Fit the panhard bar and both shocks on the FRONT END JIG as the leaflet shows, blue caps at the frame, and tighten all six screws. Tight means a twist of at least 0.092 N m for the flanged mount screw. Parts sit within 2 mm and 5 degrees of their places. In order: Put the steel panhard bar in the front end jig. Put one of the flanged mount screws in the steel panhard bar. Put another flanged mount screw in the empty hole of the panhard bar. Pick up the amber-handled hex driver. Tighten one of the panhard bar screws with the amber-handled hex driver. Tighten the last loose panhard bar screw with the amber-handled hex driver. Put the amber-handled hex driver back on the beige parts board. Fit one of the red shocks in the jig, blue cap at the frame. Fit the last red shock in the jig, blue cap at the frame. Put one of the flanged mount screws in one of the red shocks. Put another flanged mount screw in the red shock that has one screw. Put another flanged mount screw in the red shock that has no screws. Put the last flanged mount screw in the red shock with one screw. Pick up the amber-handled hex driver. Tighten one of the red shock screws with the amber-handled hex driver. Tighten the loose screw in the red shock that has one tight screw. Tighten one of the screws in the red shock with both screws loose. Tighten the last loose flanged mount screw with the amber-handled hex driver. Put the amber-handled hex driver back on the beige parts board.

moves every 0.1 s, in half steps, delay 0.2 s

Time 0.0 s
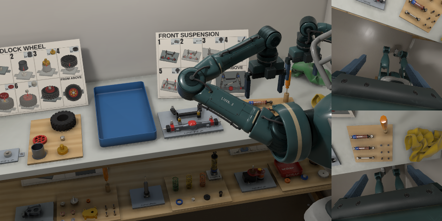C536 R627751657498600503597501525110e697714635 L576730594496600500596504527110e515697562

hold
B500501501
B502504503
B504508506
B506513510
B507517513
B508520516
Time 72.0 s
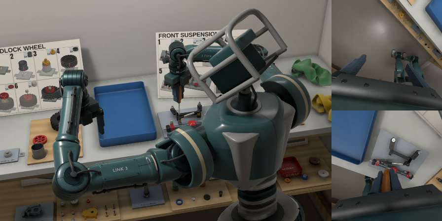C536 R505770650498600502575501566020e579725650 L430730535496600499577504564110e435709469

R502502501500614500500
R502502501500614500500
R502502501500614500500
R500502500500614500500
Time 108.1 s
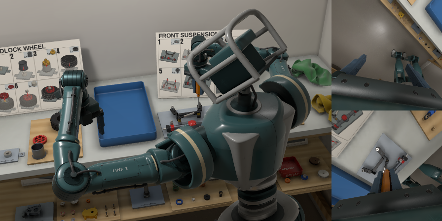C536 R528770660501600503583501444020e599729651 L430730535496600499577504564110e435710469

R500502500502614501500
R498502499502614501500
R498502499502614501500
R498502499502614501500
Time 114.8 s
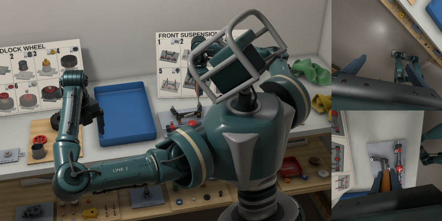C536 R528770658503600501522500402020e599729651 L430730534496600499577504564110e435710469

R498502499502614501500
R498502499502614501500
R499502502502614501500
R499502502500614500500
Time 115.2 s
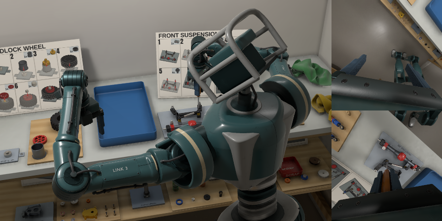C536 R527770656503600499440501420020e599729651 L430730535496600499577504564110e435709469

R499502502500614500500e497498501
R497502501503614499500
R499502502503614499500
R499502502500614500500
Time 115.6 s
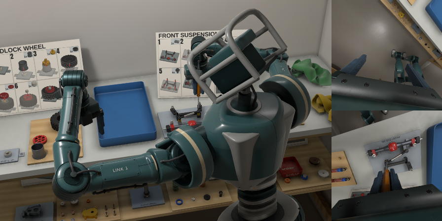C536 R525770656501600496400501494020e599730651 L430730534496600499577504564110e435710469

R499502502500614500500
R499502502501614498500
R499500502501606498500
R502496501500566500500
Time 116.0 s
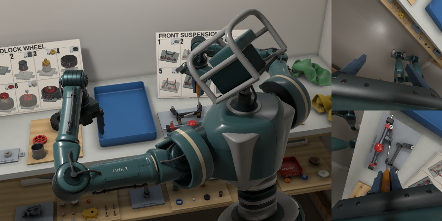C536 R523770658498600497431501572020e598730651 L430730535496600499577504564110e435710469

R502490501500516500500
R503490499501456498500
R501492498501408498500
R499498497500390500500
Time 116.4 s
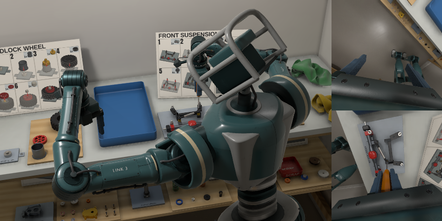C536 R523770659497600498473501596020e598731651 L430730535496600499577504564110e435710469

R501500498500386500500
R503500499500386500500
R502500501500386500500e504492500
R500500500500386500500
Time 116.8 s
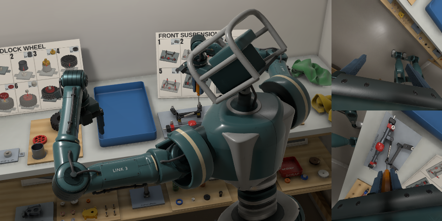C536 R524769657500600497414501551020e598730651 L430730535496600499577504564110e435710469

R501500498500386500500
R503500499500386500500
R502500504500386500500
R501500503500386500500
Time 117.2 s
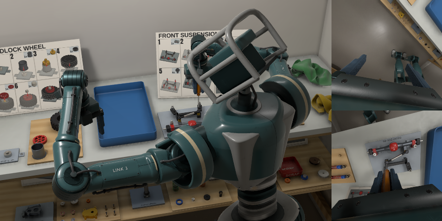C536 R525769656502600498405501468020e599729651 L430730535496600499577504564110e435710469

R501500503500386500500
R501498503500386500500
R501498503500386500500
R499500502500386500500
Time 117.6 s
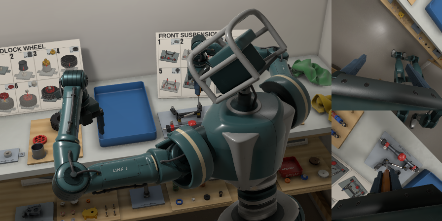C536 R527769657503600500454501411020e599729651 L430730535496600499577504564110e435710469

R499500502498386499500
R497500501498386499500
R498500499500386500500
R498500499500386500500
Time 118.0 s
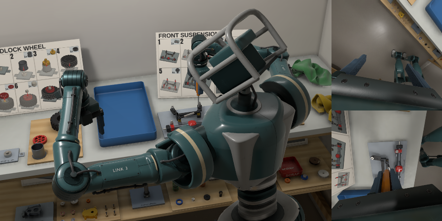C536 R528769659502600502547501412020e599728651 L430730535496600499577504564110e435710469

R499500502500386500500
R497500501500386500500e502488501
R498500499500386500500
R498498499500386500500
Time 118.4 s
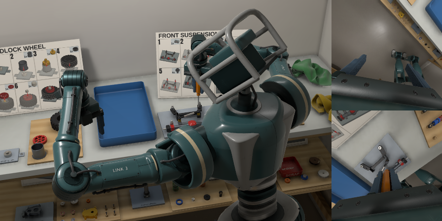C536 R527769660500600503598501478020e599728651 L430730535496600499577504564110e435710469

R498498499500386500500
R498500499500386500500
R498500499500394500500
R500500500501434498500
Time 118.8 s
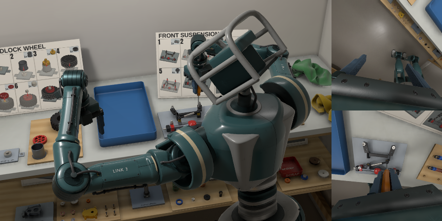C536 R525769661497600502580501560020e599726651 L430730535496600499577504564110e435710470

R500500500501478498500
R500500500500496500500
hold
hold
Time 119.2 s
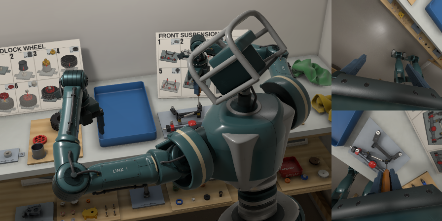C536 R524769660497600501540500591020e599726651 L430730535496600499577504564110e435710470

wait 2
R500506500
R500512500500508500500
R502510501500548500500
R502504501500590500500
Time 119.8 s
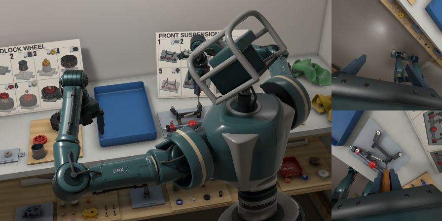C536 R524769660497600501540501592020e599727651 L430730535496600499577504564110e435710470

R502502501500610500500
R502502501500614500500
R502502501500614500500
R502502501500614500500
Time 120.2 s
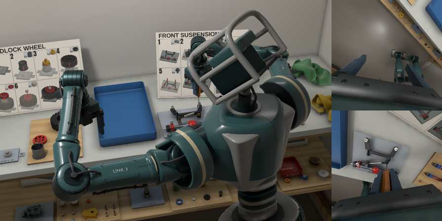C536 R525770661498600502583501555020e599728651 L430730535496600499577504564110e435710470

R502502501500614500500
R503502499500614500500
R501502498500614500500e503500499
R501502498500614500500
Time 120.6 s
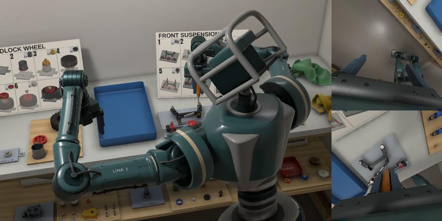C536 R527770660500600503596501473020e599728651 L430730534496600499577504564110e435710470

R501502498500614500500
R501502498500614500500
R501502498500614500500
R498502499500614500500
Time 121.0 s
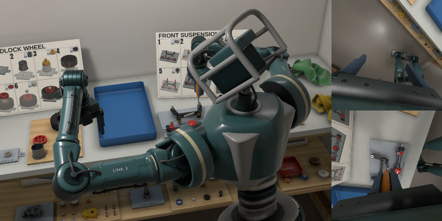C536 R528770658503600502542501409020e599729651 L430730535496600499577504564110e435710469

R498502499500614500500
R498502499502614501500e500500500
R498502499502614501500
R498502499500614500500
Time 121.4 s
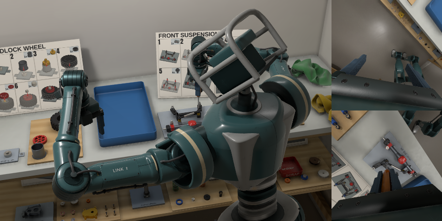C536 R527770657504600499458501409020e599730651 L430730534496600499577504564110e435710469

R498502499500614500500
R498502499500614500500
R500500500500614500500
R500500500500614500500
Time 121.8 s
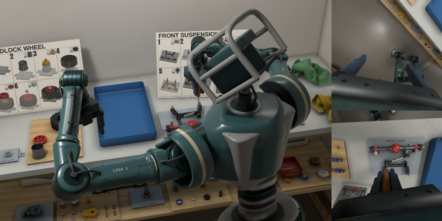C536 R525770656502600497404501473020e599730651 L430730535496600499577504564110e435710469

R497500501500614500500e497498501
R497500501501614498500
R499500502500614500500
R499500502500606500500
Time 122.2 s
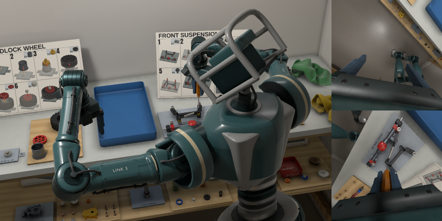C536 R524770657499600497417501556020e599731651 L430730535496600499577504564110e435710469

R499494502500566500500
R500490500500516500500
R503490499500460500500
R503488499500414500500
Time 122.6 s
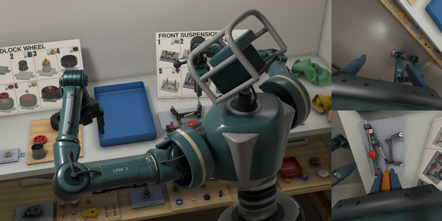C536 R523770659498600499473501596020e598731651 L430730535496600499577504564110e435710470

R501494498501394498500
R501502498500390500500
R501502498500392500500
R503500499500392500500
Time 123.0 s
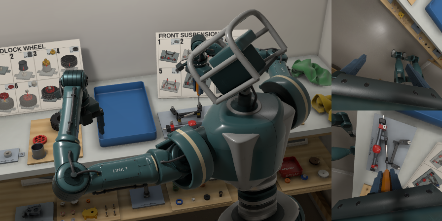C536 R523769658499600498429501570020e598730651 L430730534496600499577504564110e435710470

R503500499500392500500
R502500501500392500500
R502500501500392500500
R502500501500392500500
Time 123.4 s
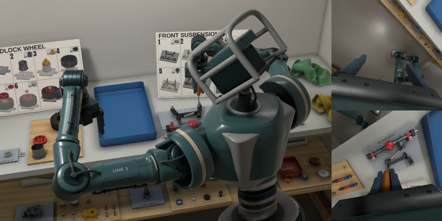C536 R525769656501600497400501495020e599730651 L430730535496600499577504564110e435710470

R499500502500390500500e502488501
R499500502500398500500
R502498501500436500500
R502500501500478500500
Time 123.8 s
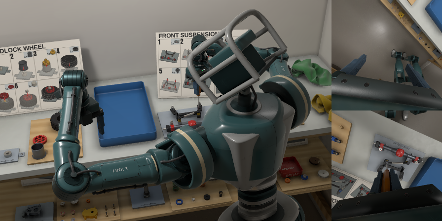C536 R527769656503600499436501423020e599729651 L430730535496600499577504564110e435710469

hold
hold
hold
hold
